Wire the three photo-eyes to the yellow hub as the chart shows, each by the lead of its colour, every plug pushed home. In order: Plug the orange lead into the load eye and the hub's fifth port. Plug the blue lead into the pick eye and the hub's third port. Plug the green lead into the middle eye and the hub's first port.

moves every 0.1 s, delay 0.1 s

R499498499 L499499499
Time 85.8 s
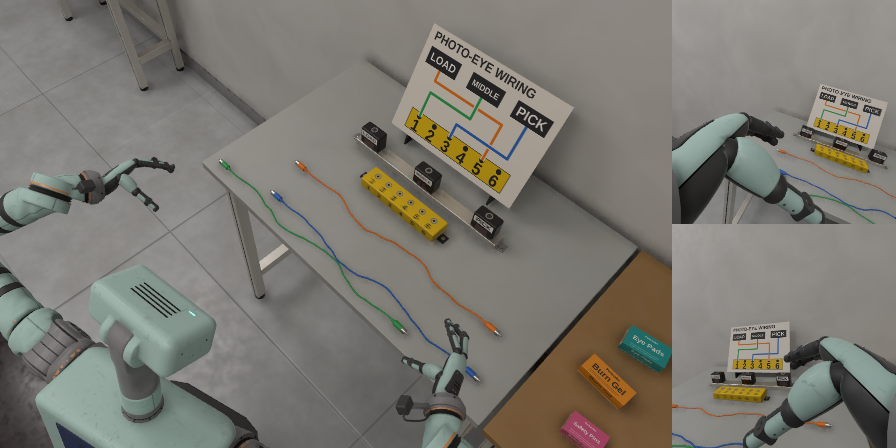C555 R538731350463550578578472555080t513490603i518589604m503589605e531778262 L411723432585551488484504401080t513510603i518411604m503411605e307742405

R499496499 L499497498
R499492498e498491495 L498492498e498491497
R498486497e496484491 L498485497e497483493
R497481496501500499500e495478490 L497480496501500499500e496475490
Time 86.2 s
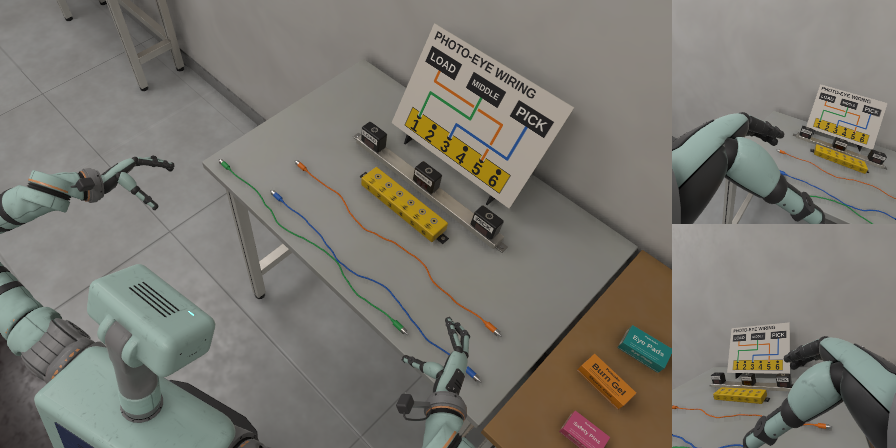C555 R538728350463550578578472555080t513490603i518589604m503589605e531776261 L411721431585551488484504401080t513510603i518411604m503411605e307740405

R498478497e496474491 L498478497e495470489
R499473499e497468492 L498474499e496463487
R500473499e498467493 L499473499e496461486
R500476499e498471493 L499476499e497463487
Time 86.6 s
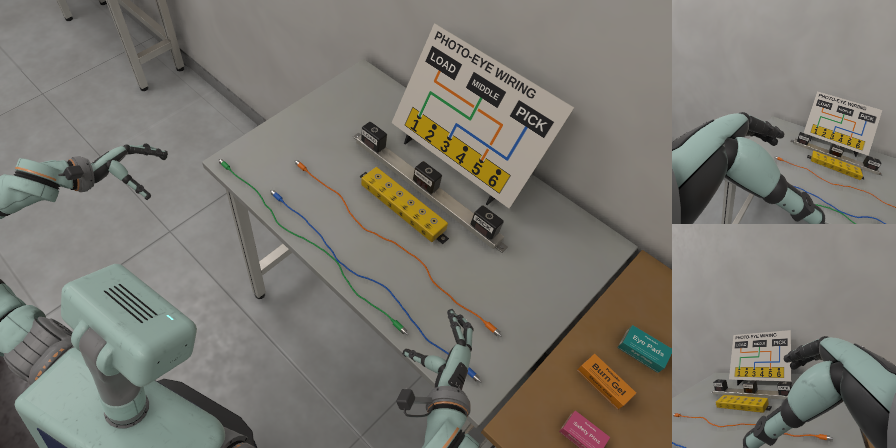C555 R537718349463550579578471555080t513490603i518589604m503589605e529765257 L410710430586550488484505401080t513510603i518411604m503411605e305727400

R499479500e497475494 L499479500e497466488
R499479500e497475494 L499479500e497465487
R499478499e497474494 L499478499e497463486
R499478499e497474494 L499478499e498461485
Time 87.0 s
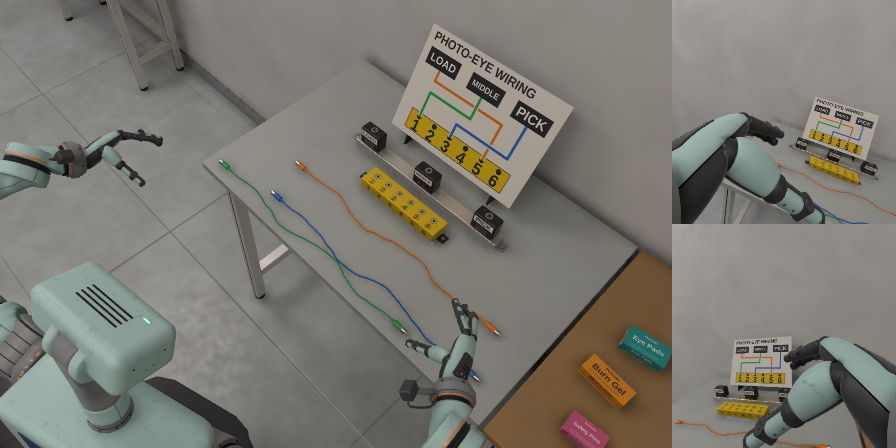C555 R537708349463550579578471555080t513490603i518589604m503589605e528752254 L410701430585551488484505401080t513510603i518411604m503411605e303711394

R500478499e498474494 L499478499e499459484
R500480499e498475495 L499480500e499460484
R499480500e498475495 L499480500e501460484
R499479500e498475496 L499479500e502460484
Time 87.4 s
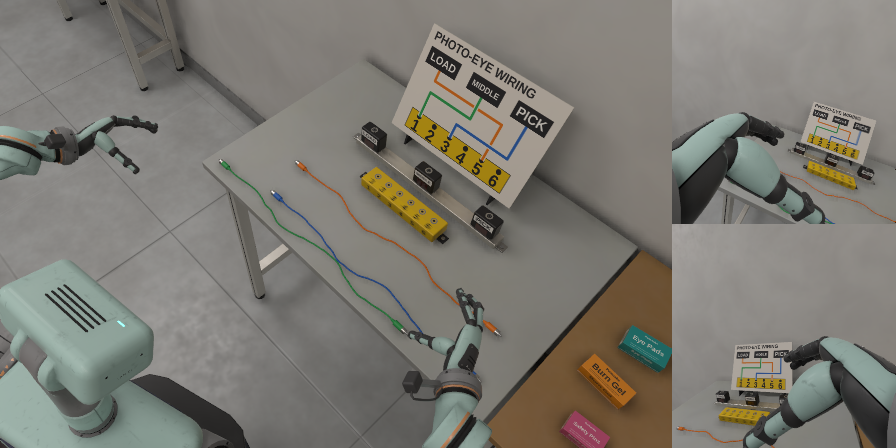C555 R537700349463550578578471555080t513490603i518589604m503589605e527741252 L410692430586551488484505401080t513510603i518411604m503411605e302694387

R500478500e499475496 L499479500e503461486
R500479500e498475496 L499479500e503463487
R499479500e498475496 L499479500e504465489
R499480499e498476496 L499480500e504468491
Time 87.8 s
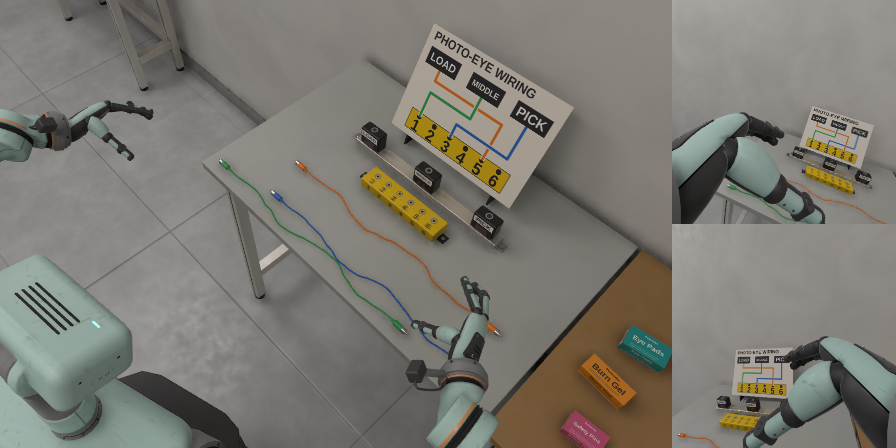C555 R538691350463550578578471555080t513490603i518589604m503589605e526729250 L411683431586551488484505401080t513510603i518411604m503411605e303677381

R499480500e498476496 L499480500e503470493
R499479500e499475496 L499479500e503470494
R499480500e498475496 L499480500500500501500e504470494
R500483500499500501500e498477496 L499483500e504472495
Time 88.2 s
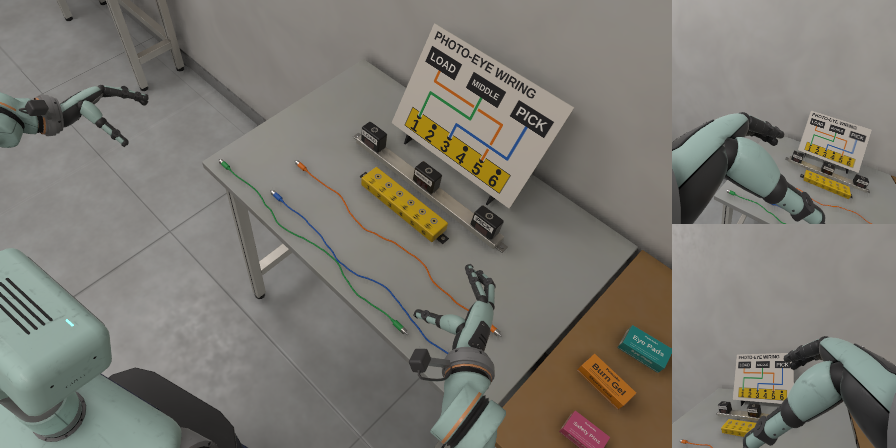C555 R538682350463550579578471555080t513490603i518589604m503589605e526718248 L411674431585551488484505401080t513510603i518411604m503411605e305663378

R500487500e498481496 L499488500e503477496
R499492500e498489497 L500493500e502486498
R499497500e499497497
hold
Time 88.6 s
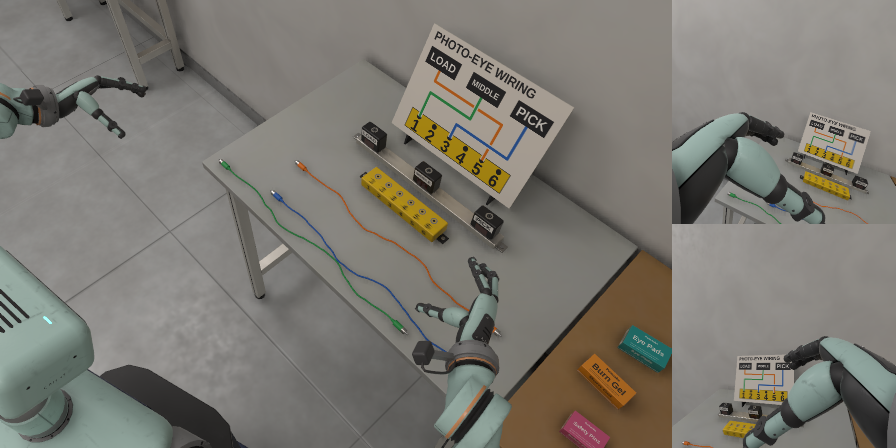C555 R538678350462550578579472555080t513490603i518589604m503589605e525710246 L411671431585551488484504401080t513510603i518411604m503411605e306653376

hold
hold
hold
B502500499
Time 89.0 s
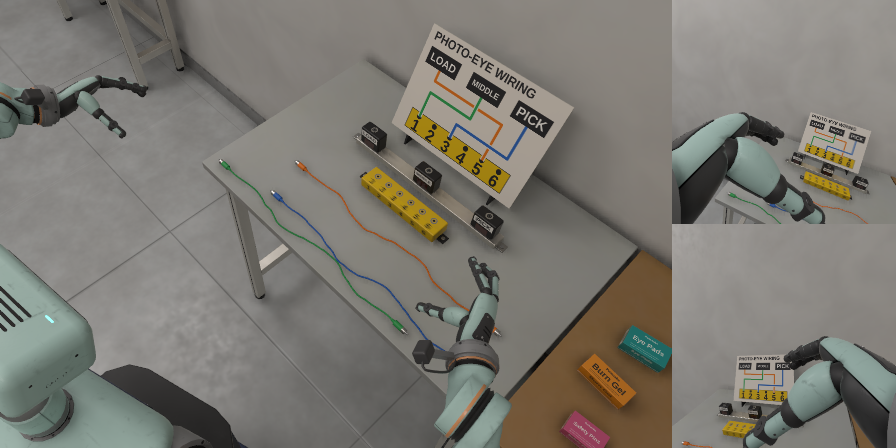C555 R538678350462550578579472555080t513490603i518589604m503589605e525710246 L411671432585551488484504401080t513510603i518411604m503411605e306654376

B509502495
B520505488
L501500506499500500500 B531507482
B540508477
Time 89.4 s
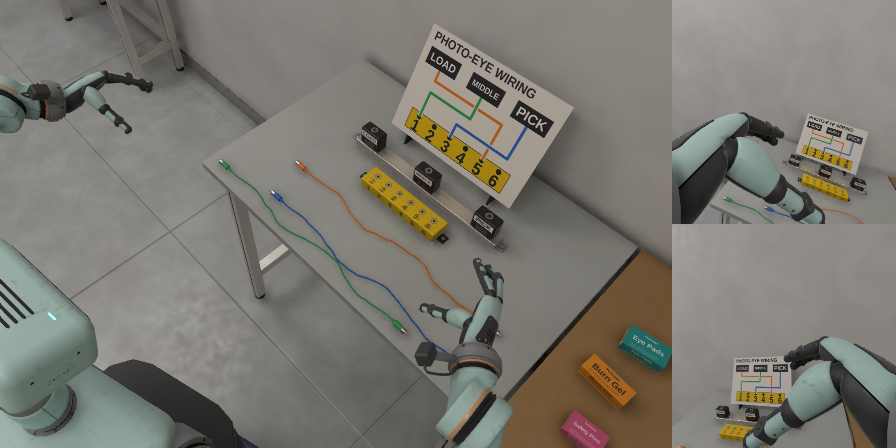C555 R540678350465549579580472553080t513490603i518589604m503589605e525710248 L415670434585551487481505402080t513510603i518411604m503411605e309653382

B549510472
B556512469
B560512466
L499498499 B563512464
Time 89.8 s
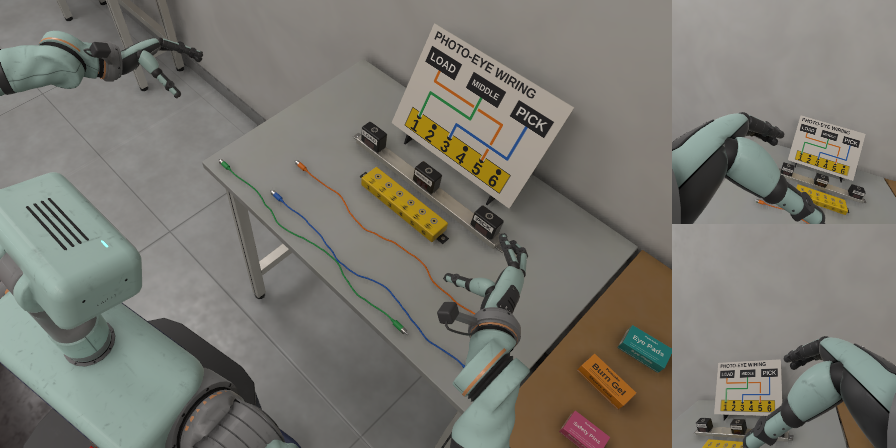C555 R551678362472550582584472546080t513490603i518589604m503589605e527710259 L435671458583551479473504404080t513510603i518411604m503411605e322653410

B563513464
B562513464
B559512466
B553510470
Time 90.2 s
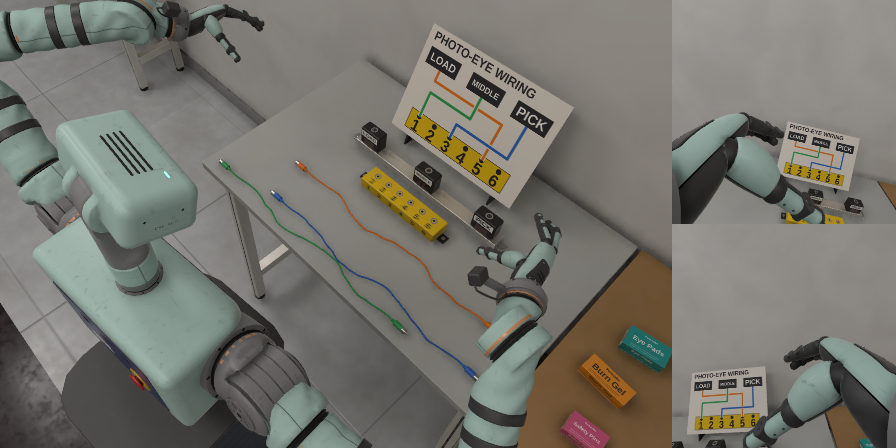C555 R566678373481550584589472537080t513490603i518589604m503589605e530710272 L461671480580551469462504407080t513510603i518411604m503411605e343654445

B546509474
B537508479
B527506484
B516504491
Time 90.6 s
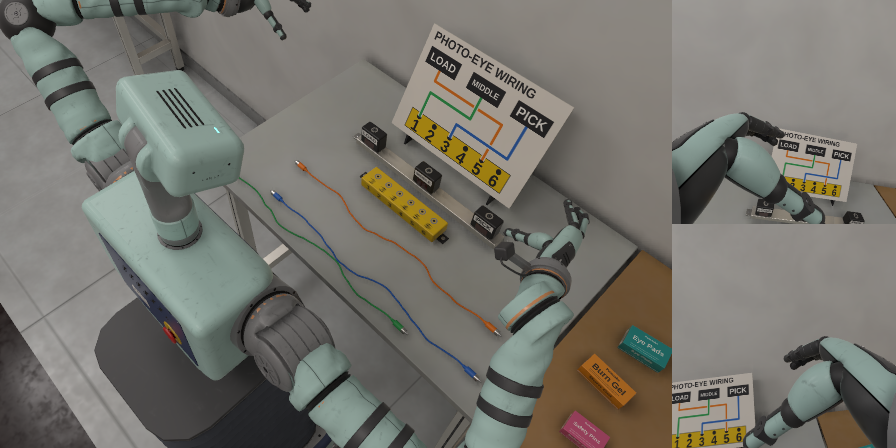C555 R577678379487550585591473530080t513490603i518589604m503589605e533710282 L480671494578551463455503411080t513510603i518411604m503411605e361654469

hold
hold
hold
hold
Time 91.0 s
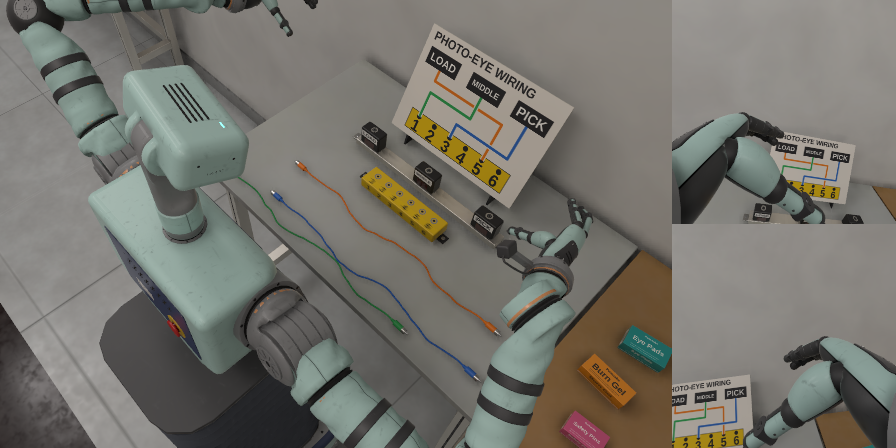C555 R578678379488550586592472529080t513490603i518589604m503589605e534711284 L482670495577551463454504411080t513510603i518411604m503411605e365654474

hold
hold
hold
hold
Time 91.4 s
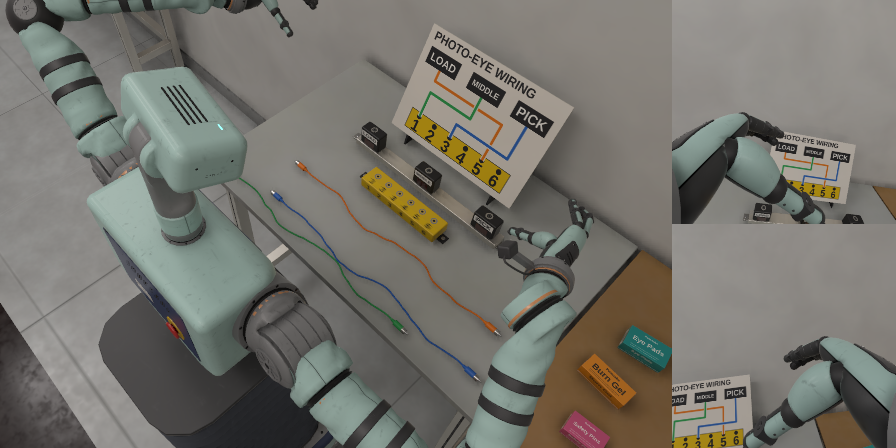C555 R578678379488550586592472529080t513490603i518589604m503589605e534710284 L482671495577551463455504411080t513510603i518411604m503411605e365654474

hold
hold
hold
Li499500500m500508500
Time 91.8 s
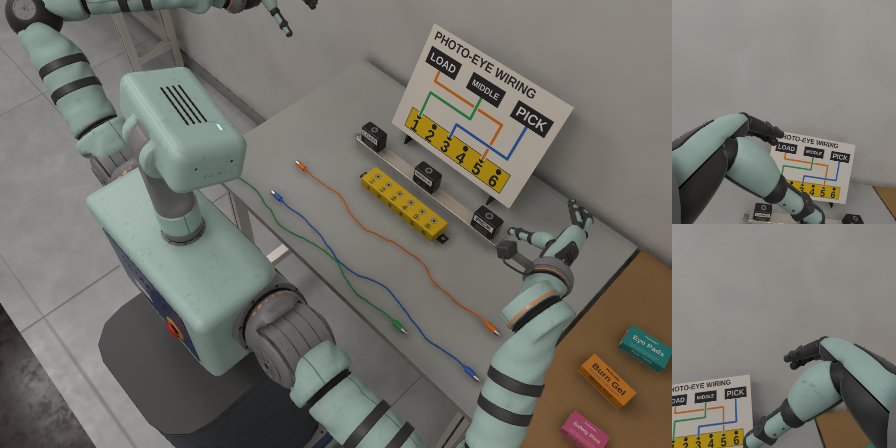C555 R578678379488550586592472529080t513490603i518589604m503589605e534710284 L482670495577551463455504411080t513510603i518411604m503411605e365654474

Li497500500m500529494
Li496500500m501547476
L499499500i496500500m502543464
Lm502525466
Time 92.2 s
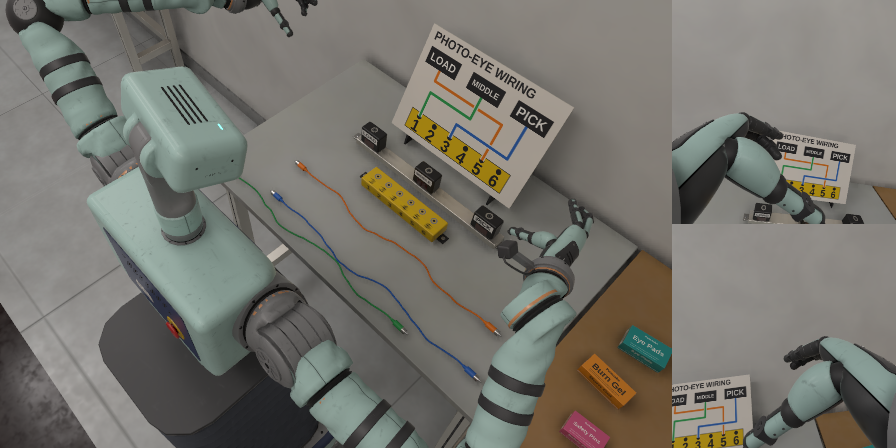C555 R578678379488550586592472529080t513490603i518589604m503589605e534710284 L482671495577551463455504411068t513510603i515411604m503448593e365654474

hold
hold
Lm500501495
hold
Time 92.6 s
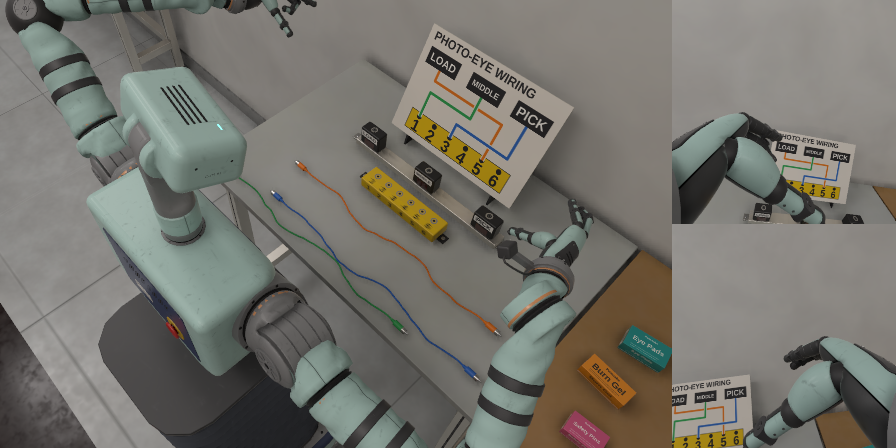C555 R578678379488550586592472529080t513490603i518589604m503589605e534710284 L482671495577551463455504411060t513510603i513412604m505463566e365654474

Ri499500500m500492500
Ri497500500m500471494
Ri496500500m501453476
Ri496500500m502457464
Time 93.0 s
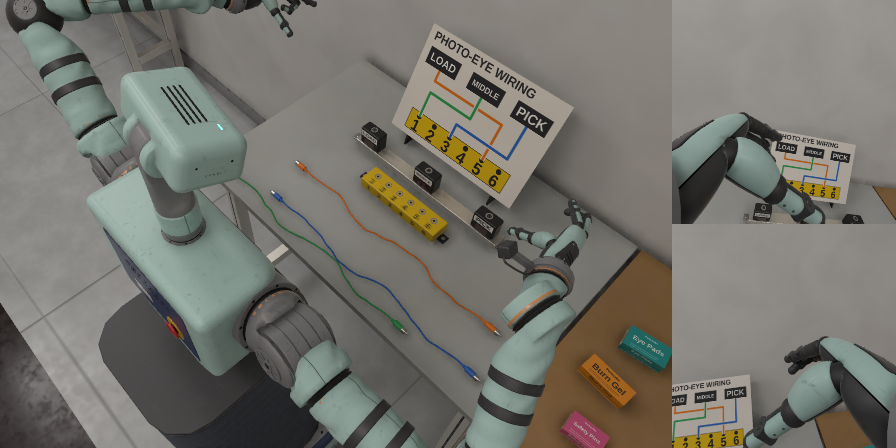C555 R578678379488550586592472529078t513490603i516589604m503572603e534710284 L482671495577551463455504411060t513511603i513412604m505464563e365654474

Rm502475466
hold
hold
Rm500499495
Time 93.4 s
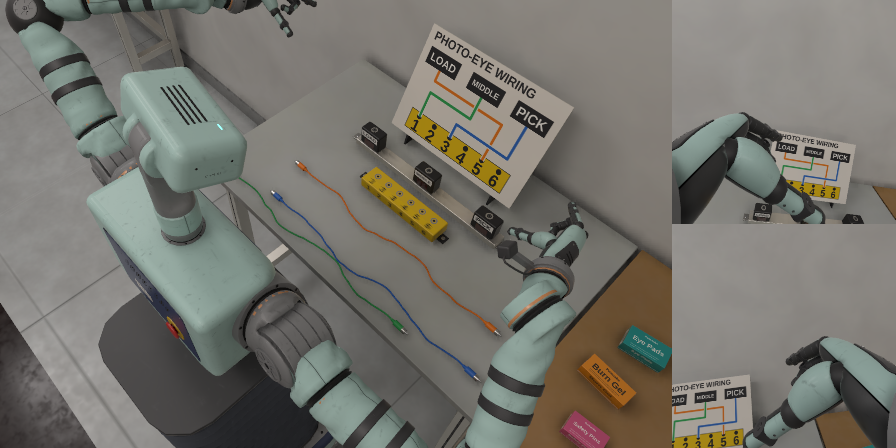C555 R578678379488550586592472529060t513490603i513588604m505537566e534710284 L482671495577551463455504411060t513511603i513412604m505464563e365654474

hold
R498498501502499502500
R495497504505498506500
R493495506509497511500e500504500
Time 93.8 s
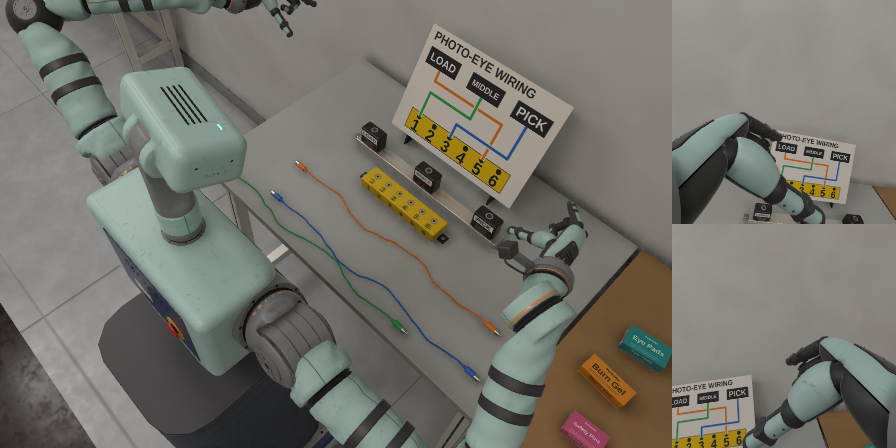C555 R578678379486548587592474529060t513489603i513588604m505536563e534711284 L482671495577551463455504411060t513511603i513412604m505464563e365654474

R490493508514496516500e499505500
R488490510519494522500e500509502
R487487511522492528500e502511505
R487484510526491535500e502514506
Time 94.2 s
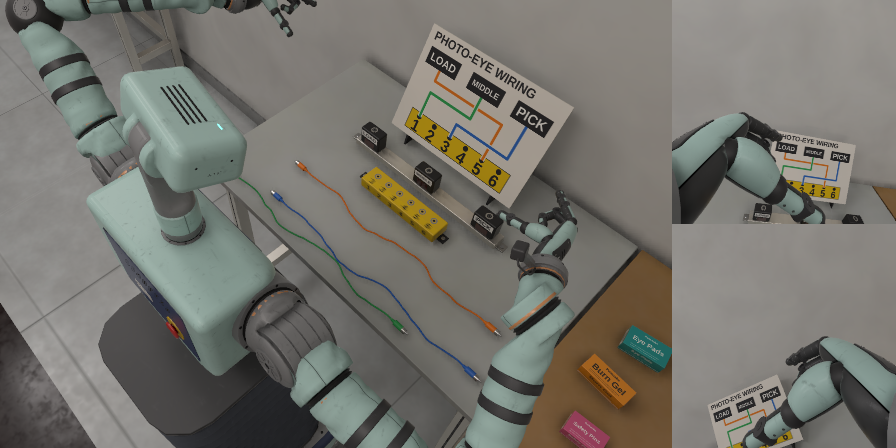C555 R573674384469519593594494532060t513489603i513588604m505536563e534713285 L482671495577551463455504411060t513511603i513412604m505464563e365653474

R489482508529489542500e502515507
R493480505531486547500e502518508
R499480502532484553500e503519511
R506482499533481560500e503520512
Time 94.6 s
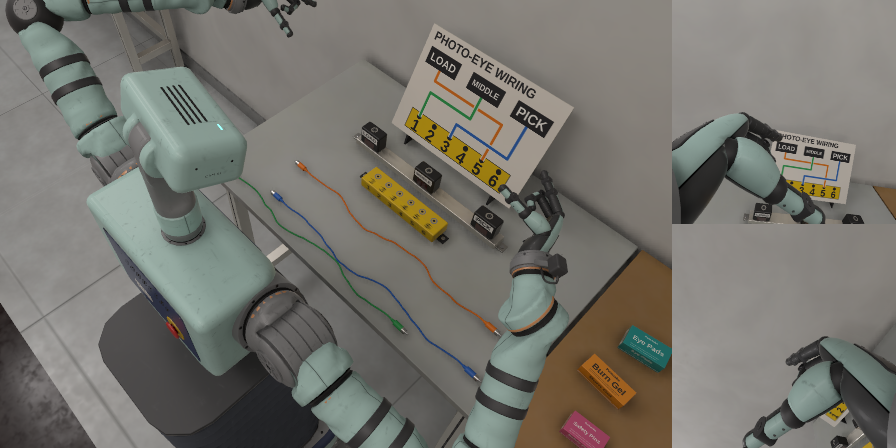C555 R570664387462454580576533555060t513489603i513588604m505536563e535719288 L482671495577551463455504411060t513511603i513412604m505464563e365654474

R514488497534478566500e502521513
R522496498534475570500e503521516
R527507502534472573500
R530521507534470576500
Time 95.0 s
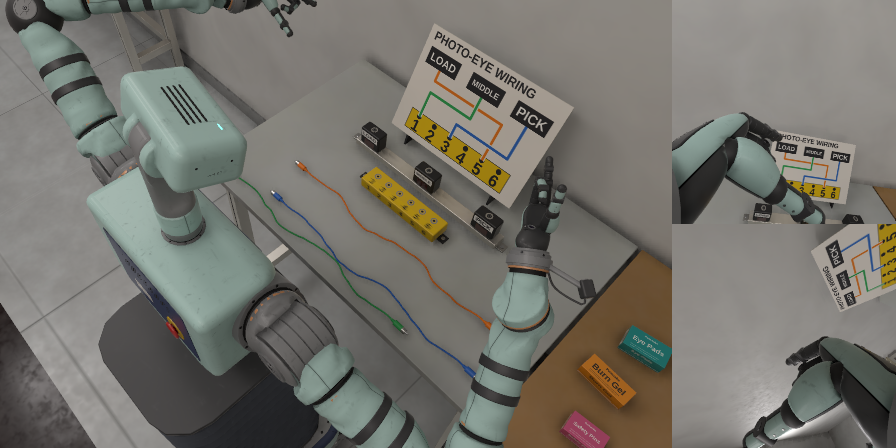C555 R580660385520409536505537593060t513489603i513588604m505536563e537728294 L482671495577551463455504411060t513511603i513412604m505464563e365653474

R529534514534469578500
R524546523533469580500
R514555532532470580500e502516521
R500562540530472580500e502514521
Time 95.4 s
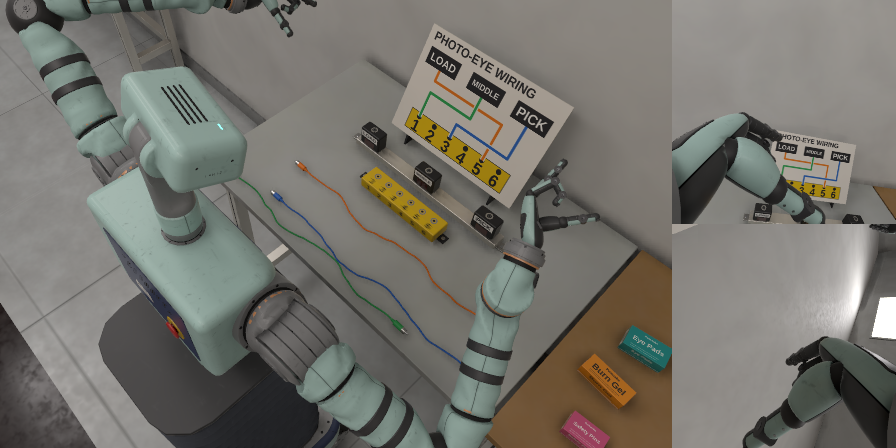C555 R594680393591468528460457581060t513489603i513588604m505536563e538738303 L482671495577551463455504411060t513511603i513412604m505464563e365653474

R487567545526475581500e502514522
R478577547517483578500e503512522
R476587540501495566500e505506520
R482590522484506546500e506501515
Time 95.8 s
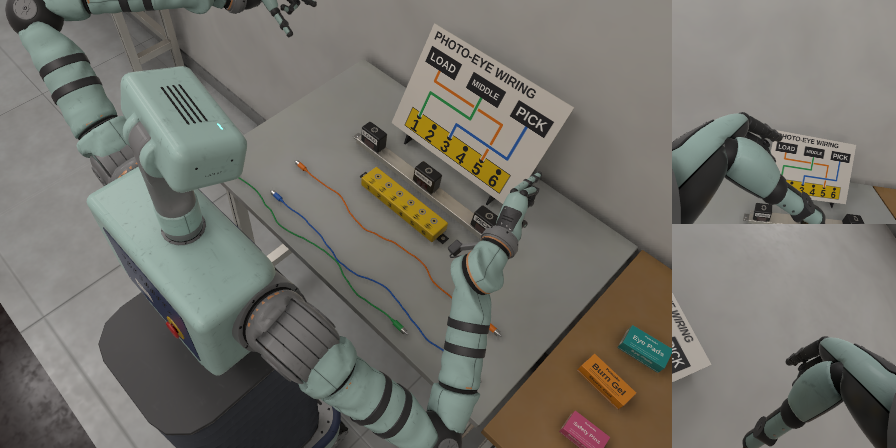C555 R587715414562555556524418552060t513489603i513588604m505536562e538745313 L482671495577551463455504411060t513511603i513412604m505464563e365653474

R490585502471512526500e507497511
R494576487466513514500e507495509
R496564478466512508500e506495508
R496552474468511504500e506496508
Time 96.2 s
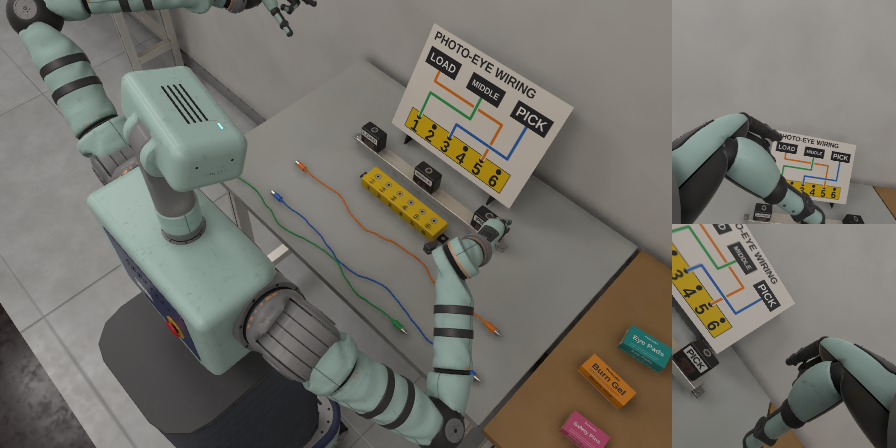C555 R582753413541590516560460569060t513489603i513588604m505536562e540746319 L482671495577551463455504411060t513511603i513412604m505464563e365654474

R495541473472510501500e505497508
R496531474475508499500e504499507
R497521477478507498500e503499507
R498514480482505498500e502499506
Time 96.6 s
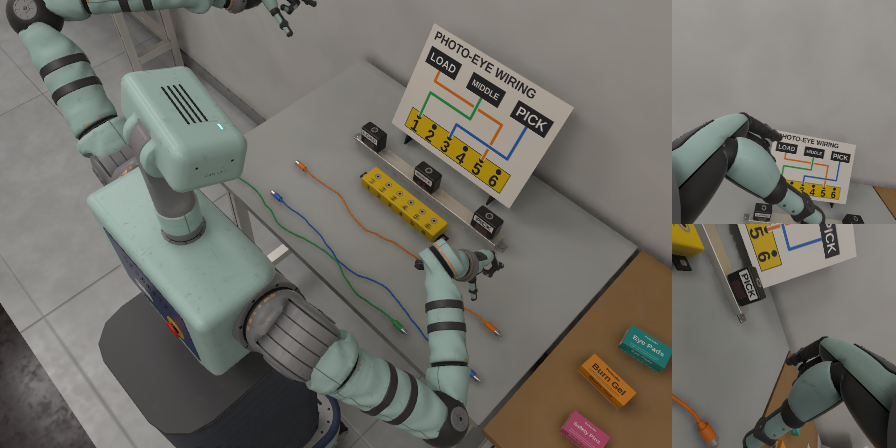C555 R581771401539588474570489570060t513489603i513588604m505536562e542744321 L482671495577551463455504411060t513511603i513412604m505464563e365654474

R499509484486504498500e502499504
R499505489491503498500e501500504
R499502494495501499500e501500503
hold
